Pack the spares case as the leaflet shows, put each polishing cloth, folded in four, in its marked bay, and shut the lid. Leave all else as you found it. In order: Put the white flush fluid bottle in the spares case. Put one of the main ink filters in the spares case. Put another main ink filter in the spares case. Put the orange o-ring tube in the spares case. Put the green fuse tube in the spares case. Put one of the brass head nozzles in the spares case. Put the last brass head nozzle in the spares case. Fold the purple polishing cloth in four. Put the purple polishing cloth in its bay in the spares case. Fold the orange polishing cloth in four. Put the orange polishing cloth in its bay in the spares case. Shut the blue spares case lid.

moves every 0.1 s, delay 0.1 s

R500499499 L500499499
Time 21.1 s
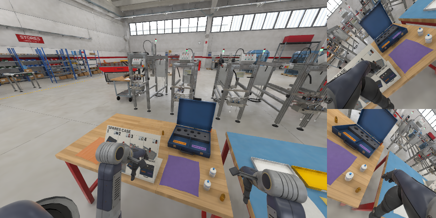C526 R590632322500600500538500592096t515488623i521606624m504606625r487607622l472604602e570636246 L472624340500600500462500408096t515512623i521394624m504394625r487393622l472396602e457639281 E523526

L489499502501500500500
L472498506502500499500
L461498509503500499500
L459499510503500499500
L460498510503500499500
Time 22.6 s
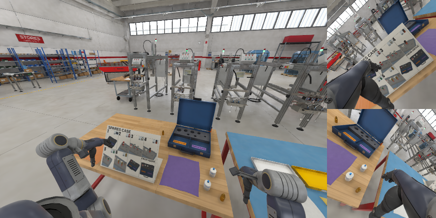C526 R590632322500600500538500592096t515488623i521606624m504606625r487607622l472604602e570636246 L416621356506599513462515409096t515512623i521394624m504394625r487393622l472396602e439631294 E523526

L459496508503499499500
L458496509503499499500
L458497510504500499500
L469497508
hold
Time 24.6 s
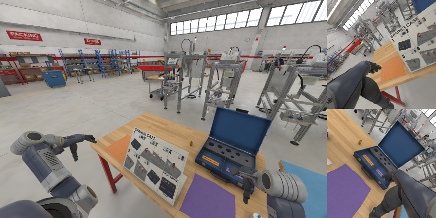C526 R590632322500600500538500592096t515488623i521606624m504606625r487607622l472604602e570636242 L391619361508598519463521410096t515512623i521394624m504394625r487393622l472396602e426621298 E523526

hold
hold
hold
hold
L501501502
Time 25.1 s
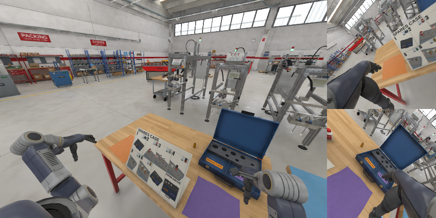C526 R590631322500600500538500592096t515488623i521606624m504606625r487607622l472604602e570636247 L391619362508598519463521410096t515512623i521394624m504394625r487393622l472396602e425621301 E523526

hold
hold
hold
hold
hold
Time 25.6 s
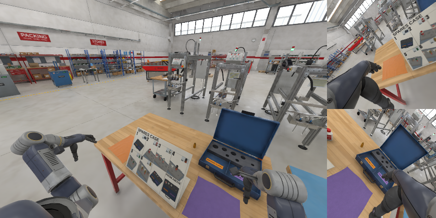C526 R590632322500600500538500592096t515488623i521606624m504606625r487607622l472604602e570636246 L392619362508598519463521410096t515512623i521394624m504394625r487393622l472396602e425621300 E523526

E491503
E467511
E433521
E401531
E378538
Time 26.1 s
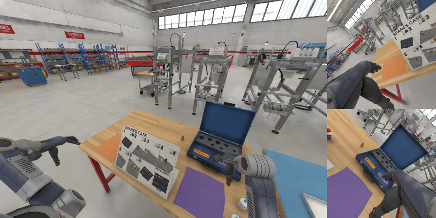C529 R572630336500600500522500598096t515488623i521606624m504606625r487607622l472604602e566635258 L370618341505598520479521405096t515512623i521394624m504394625r487393622l472396602e414619286 E513529

E370541
E377539
E400532
E434521
hold
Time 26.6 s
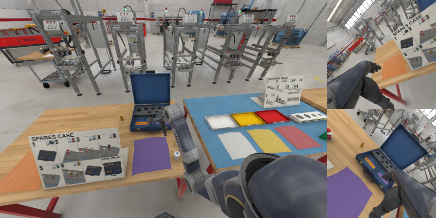C541 R493626359500600500459500591096t515488623i521606624m504606625r487607622l472604602e535630291 L327613242492598519540521411096t515512623i521394624m504394625r487393622l472396602e396615224 E476541

hold
hold
hold
hold
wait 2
B504501506
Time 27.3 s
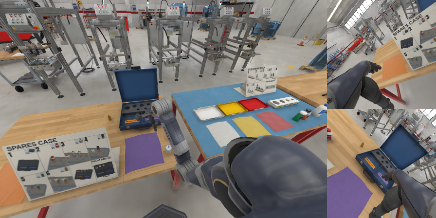C542 R483625358500600500452500588096t515488623i521606624m504606625r487607622l472604602e530630294 L327613229490598519546521414096t515512623i521394624m504394625r487393622l472396602e397614216 E472542

B513502520
B524504537
B534506552
B540508560
B542508563
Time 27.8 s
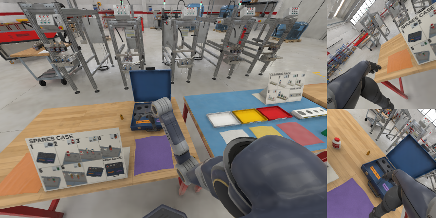C542 R483625358500600500452500588096t515488623i521606624m504606625r487607622l472604602e532630292 L326612229490598519546521414096t515512623i521394624m504394625r487393622l472396602e397614217 E472542

B539508561
B533506553
B525504539
B515502523
hold
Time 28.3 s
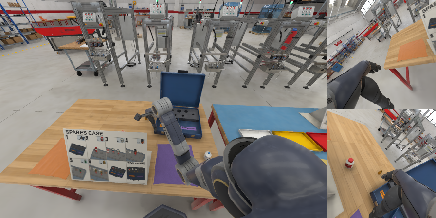C542 R484625357501600500452500588096t515488623i521606624m504606625r487607622l472604602e532629292 L327613228491598519546521414096t515512623i521394624m504394625r487393622l472396602e398614215 E472542

hold
hold
hold
hold
hold
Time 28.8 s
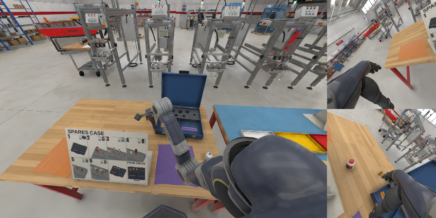C542 R483625358500600500452500588096t515488623i521606624m504606625r487607622l472604602e529630294 L327613229490598519547521414096t515512623i521394624m504394625r487393622l472396602e396614216 E472542

hold
hold
hold
hold
hold
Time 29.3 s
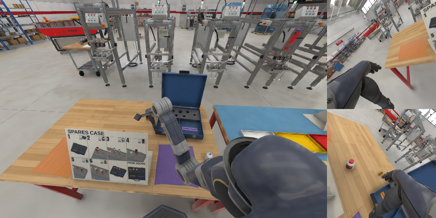C542 R483625358500600500452500588096t515488623i521606624m504606625r487607622l472604602e530630294 L327613229490598519546521414096t515512623i521394624m504394625r487393622l472396602e396614216 E472542

Ri501500500r500494501l500499500
Ri502500500m501500500r500467498l502482507
Rm502500500r502439474l505451500
Ri502500500r502446453l507438474
Rr504471453l505458454
Rr502494474l503487462
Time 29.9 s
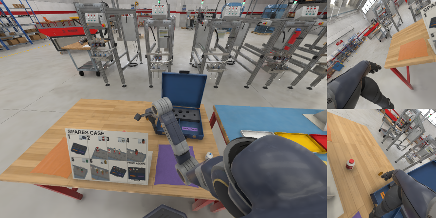C542 R483625358500600500452500588096t515488623i523605624m506606625r489546596l475553601e530630294 L327613229490598519546521414096t515512623i521394624m504394625r487393622l472396602e397614216 E472542

Rr500499492l501500483
Rr500500495l501500494
Rr500500496l500500496e503499503
Rr500500498l500500498e511498508
Rr500500499l500500499e517497512
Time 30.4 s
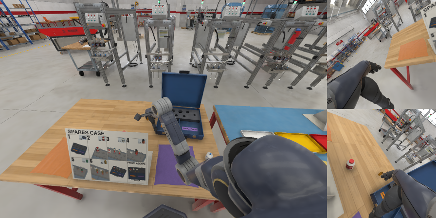C542 R483625358500600500452500588096t515488623i524605624m506606625r490540568l479539561e530629294 L327613229490598519546521414096t515512623i521394624m504394625r487393622l472396602e397614216 E472542

Re519496513
Rr500501499e520495513
Re520494514
Re520492514
R501499499e521490515
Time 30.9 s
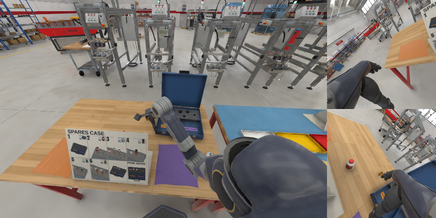C542 R483625358500600500452500588096t515488623i524605624m506606625r490540566l479539560e541627301 L327613229490598519546521414096t515512623i521394624m504394625r487393622l472396602e397614216 E472542

Re522489516
Re522487516
Re523485517
Re523482517
Re523480517
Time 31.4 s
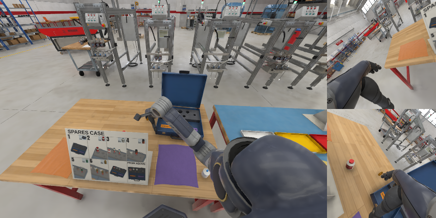C542 R483625358500600500452500588096t515488623i524605624m506606625r490540566l479539560e553621309 L327613229490598519546521414096t515512623i521394624m504394625r487393622l472396602e397614216 E472542

Re520480515
hold
hold
R501500500
hold
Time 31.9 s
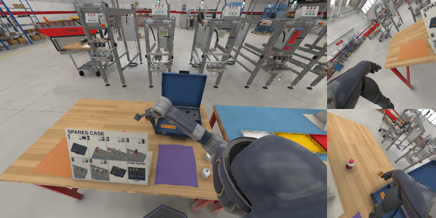C542 R483625358500600500452500588096t515488623i524605624m506606625r490540566l479539560e561614315 L327613229490598519546521414096t515512623i521394624m504394625r487393622l472396602e397614216 E472542

hold
R492504507497498505500t500507501i500492501m500492500 L518499507
R482508515494495510500t500512501m500488500 L535500513
R480510519493494512500t500508501i500493500m500489500 L540501516501500501500
R480510519493494512500t500505500i500495500m500495500e494499504 L539500516
R479510519493494512500t500506501m500498500e493498505 L538501516501500500500
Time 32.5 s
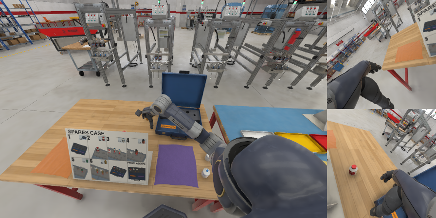C542 R476629363489599492447501585083t515498624i524597625m506595625r490540566l479539560e559615315 L338613234489598519546522414096t515512623i521394624m504394625r487393622l472396602e404621219 E472542

R479510518493495512500t500518501i499491501m500493500r500500497l500501498e491498505 L538502516
R478511515493495513500t500501500i500499500m501500500r499500500l501500500 L538502516
R477512511493494512500t500495499r500500501l500500501 L539502516501501500500
R475513505495494508500m500503500 L540502517502501500500
R473512499497495505500 L540501516
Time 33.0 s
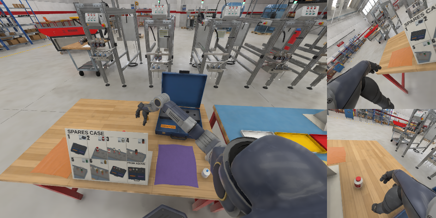C542 R463634371470592476438501578073t515504625i524592626m507592625r490540566l479539559e553613318 L359614243489597520546523414096t515512623i521394624m504394625r487393622l472396602e418629222 E472542

R471512493498495504500 L538501515
R470513490499495503500 L537501513501500500500
R471514489498495502500 L536501512
R472513490498494503500 L536501513501500500500
R472513491498494503500 L539501515
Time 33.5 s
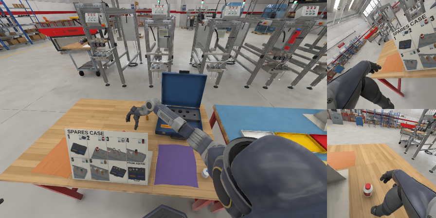C542 R447642368467589468430500572078t515500624i524593625m506593625r490540566l478539560e543612319 L380615251488597522546525415096t515512623i521394624m504394625r487393622l472396602e435635221 E472542

R474513491498495503500 L538501516501500500500
R485507494 L523501510
R496501498 L508500502
L501500499
hold
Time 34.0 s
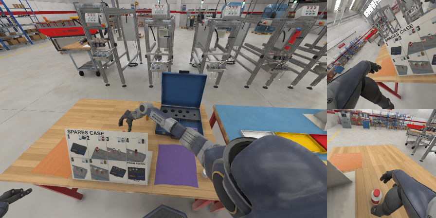C542 R436647364467587463425499566078t515500624i524593625m506593625r490540566l478539560e535611320 L394615258488597523546526415096t515512623i521394624m504394625r487393622l472396602e449637216 E472542

hold
hold
L501499498
R502499498
hold
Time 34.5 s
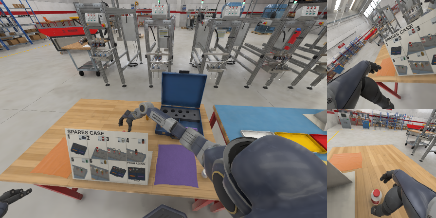C542 R436647365466587463425499566078t515500624i524593625m506593625r490540566l478539560e535611320 L394616257488597523546526415096t515512623i521394624m504394625r487393622l472396602e449637216 E472542

hold
hold
R492515499t500505500i500498500m500498500l500500499e492496502
R484529498500499499500t501515501i499493501m500493500r500500498l501500498e483496500
R488529498t500507501i500497501m500497500r500500499l501500500
R496523498t500497500i500501500m500501500
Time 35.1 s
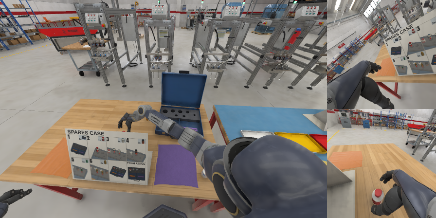C542 R433654364467587462425500566070t515506625i524590626m506591625r490540566l479539559e532611320 L394616257488597523546526415096t515512623i521394624m504394625r487393622l472396602e449637216 E472542

R500520498i500502499m500502500r500500501l500500501
R501517499i500501499
R501511499
hold
hold
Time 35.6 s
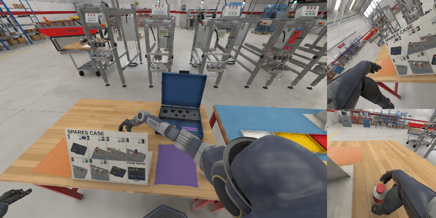C542 R431664364468587463425500566072t515503625i524590625m506591625r490540566l479539560e528612318 L394616257488597523546526415096t515512623i521394624m504394625r487393622l472396602e449637216 E472542

hold
R502498498t500503500i500495500m500496500 L501499499
R503498497t500508500i500494500m500491500
Rt500510500i500494500m500495500
R502499498t500504500i500495500m500495500
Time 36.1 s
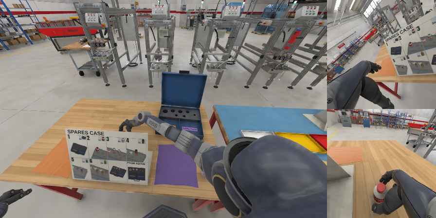C542 R432664363467587463425500566062t515508625i523585625m506585625r490540566l479539560e529613317 L394616257488597523546526415096t515512623i521394624m504394625r487393622l472396602e449637216 E472542

R501499499t500503500i500496500m500497500
Ri500498500
Rt500510499i500495500m500495499r500500498l500500498
Rt500502500i500498500m500498500r499500500l500500499
Rt500507499i500495500m500495499r500500499l500500499
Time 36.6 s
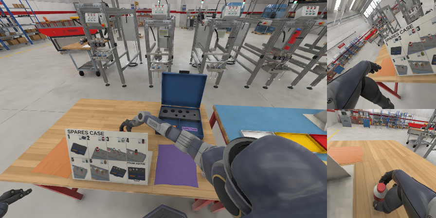C542 R432664363468587463425500566047t515517624i523579625m506579625r490540565l479539559e529613317 L394616257488597523546526415096t515512623i521394624m504394625r487393622l472396602e449637216 E472542

Rt500503500i500495500m500496500r500500501l500500501
Rm500495500
Rt500503500i500495500m500499500
Rt500498500i500495500m500501500
Rt500502500i500499500m500499500
Rt501511498i500496499m500494499r500500498l501500498
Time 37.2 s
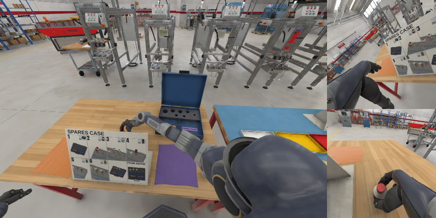C542 R432664363468587463425500566041t515518624i524572626m506576625r490540566l478539559e529613317 L394616257488597523546526415096t515512623i521394624m504394625r487393622l472396602e449637216 E472542

Rt501521496i499493499m500490498r500500497
Rt501522495i499491498m500490497r500500497l501500497
Rt501521495i499489498m500489497r500500497
Rt501521495r500500497l501500498
Rr500500497l500500498
Rr500500497l500500498
R501493500
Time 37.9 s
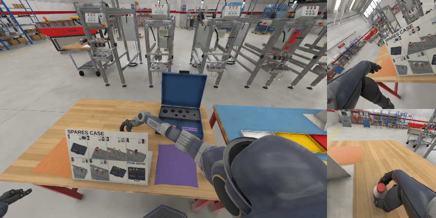C542 R432664363468587463425500566037t515521624i524572625m506574625r490540561l479539555e529613317 L394616257488597523546526415096t515512623i521394624m504394625r487393622l472396602e449637216 E472542

R502483501r500501497l500501498
R504475502
R507473503
R511473506500502500500r499501499l500501499
R515473509500504500500e513495507
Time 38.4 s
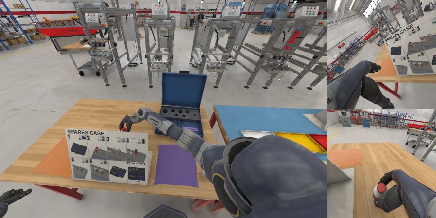C542 R434655364468587463425500566037t515521624i524572625m506574625r490541557l479540552e532612319 L394616257488597523546526415096t515512623i521394624m504394625r487393622l472396602e449637216 E472542

R520475513500505500500e516495506
R525478516500505500500t502522495r500501499l500501499e516496505
R529482519500507501500
R531488521500511500500
R532493522500513500500
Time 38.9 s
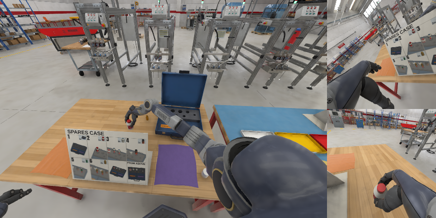C542 R445642373463587467432499573037t515521624i524572625m506574625r490542556l478542551e541611321 L394615257488597523546526415096t515512623i521394624m504394625r487393622l472396602e449637216 E472542

R531495523500513500500
R531495524499514500500
R531496524500514500500e514499499
R531497524500513500500
R531498523500514500500
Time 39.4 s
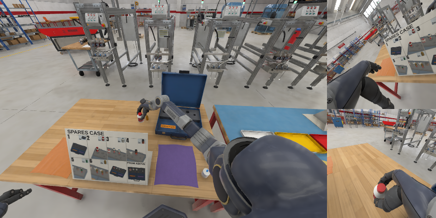C542 R462640387456587477453500589037t515521624i524572625m506574625r490542556l478542551e549612319 L394615257488597523546526415096t515512623i521394624m504394625r487393622l472396602e449637216 E472542

R531499523500514500500
R531499524500514500500
R533500524500514500500
R534500523501514499500
R534499523501513499500e509496501
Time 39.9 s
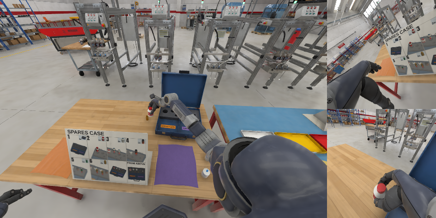C542 R479640401451586489479500598037t515521624i524572625m506574625r490542556l478542551e554613318 L394616257488597523546526415096t515512623i521394624m504394625r487393622l472396602e449637216 E472542

R532498524500513500500e508494504
R530499523500514500500e504495504
R527501521500514500500
R522503518500512500500
R518506515500508500500
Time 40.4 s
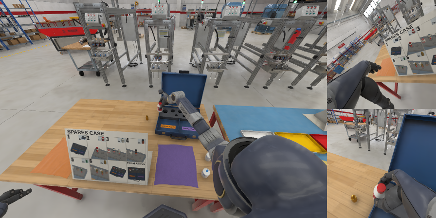C542 R496640415450587502504500600037t515521624i524572625m506574625r490542556l478542551e557611319 L394615257488597523546526415096t515512623i521394624m504394625r487393622l472396602e449637216 E472542

R514507514501505499500
R511508513501505499500
R509509511500505500500
R508510509500505500500
R506510507
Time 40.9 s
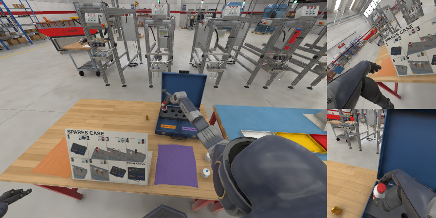C542 R504645423451587508516501599037t515521624i524572625m506574625r490542556l478542551e556609321 L394615257488597523546526415096t515512623i521394624m504394625r487393622l472396602e449637216 E472542

R504511504
R502511502501501500500
R500511500
R499508499
hold
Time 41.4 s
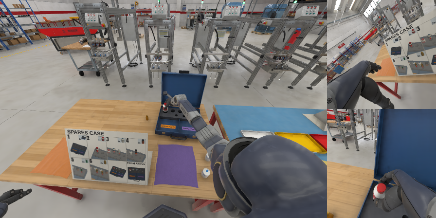C542 R505652426451587510520500598037t515521624i524572625m506574625r490542556l478542551e554609321 L394615257488597523546526415096t515512623i521394624m504394625r487393622l472396602e449637216 E472542

hold
hold
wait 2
R499499498t503521494r500501500
hold
hold
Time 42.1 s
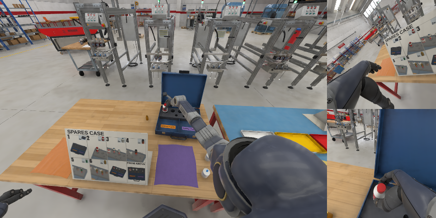C542 R505653426451587510520500598037t516521624i524572625m506574625r490543556l478542551e553609321 L394615257488597523546526415096t515512623i521394624m504394625r487393622l472396602e449637216 E472542

R500498499
hold
hold
R500501500500500497500
R499502501501500494500
R499501500
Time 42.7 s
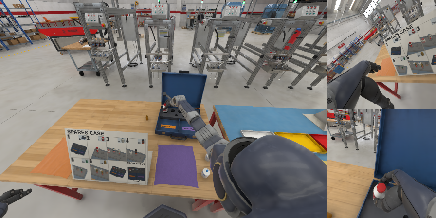C542 R505653426454588510520499598036t517522624i524572625m506574625r490543556l478542551e553609321 L394615257488597523546526415096t515512623i521394624m504394625r487393622l472396602e449637216 E472542

R500499500501500498500
R501500499t500521495
R501500499
R501501499
R501501499
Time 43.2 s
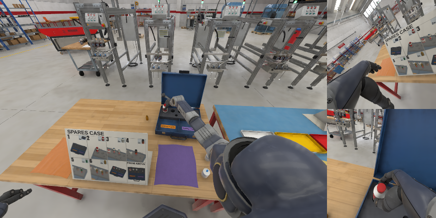C542 R505654427457589511520497598037t516521624i524572625m506574625r490543556l478542551e552608322 L394615257488597523546526415096t515512623i521394624m504394625r487393622l472396602e449637216 E472542

R500501499
R500501498
R500500498
R501501499
R501501499
